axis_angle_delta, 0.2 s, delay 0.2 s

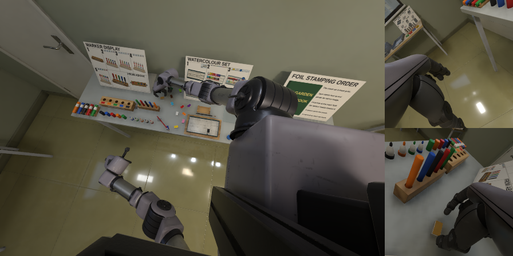R 506 -539 43, 0 0 -100, 98 18 0, 25, tips 15 18 125, 23 74 126, 5 43 74, -11 40 66, -27 38 59. L 622 -24 60, 0 0 -100, -100 0 0, 96, tips 15 12 123, 26 -105 124, 5 -106 125, -16 -106 122, -40 -102 103. Base. Camera 170 -51 888, 6 -31 -95, -98 -19 0

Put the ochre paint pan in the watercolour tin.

right position: -0.3 -0.2 -1.5; rotation: -0.28 0.02 -0.96 1.6; gripper: 2.6; thumb: 0.0 0.0 0.0; index: 0.0 0.0 0.0; middle: 0.0 0.0 0.0; ring: 0.0 0.0 0.0; little: 0.0 0.0 -0.1
left position: 0.0 0.0 0.0; rotation: -0.10 1.00 -0.02 0.1
base: 0.0 0.0 0.0
